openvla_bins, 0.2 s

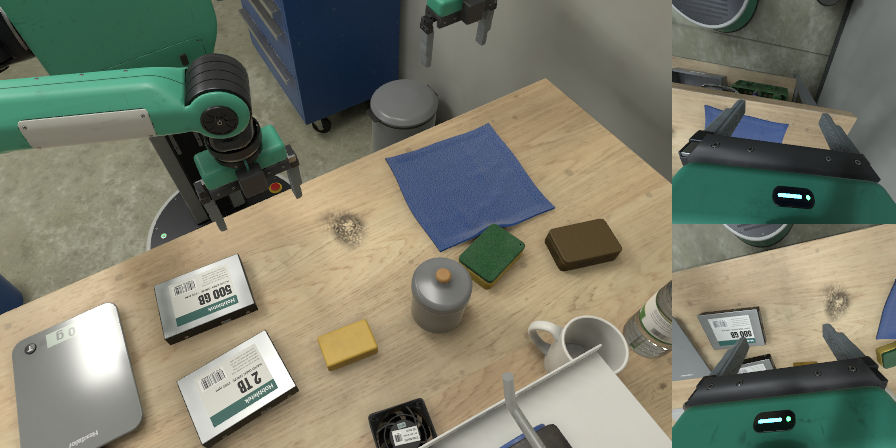R -115 -28 713, 8 55 83, 89 -41 18, 110. L 221 -330 903, 9 55 83, 90 -41 18, 110. Camera 1614, -9 -55 -83

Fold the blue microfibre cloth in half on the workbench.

128 128 128 128 128 128 255 127 149 121 128 130 131 255
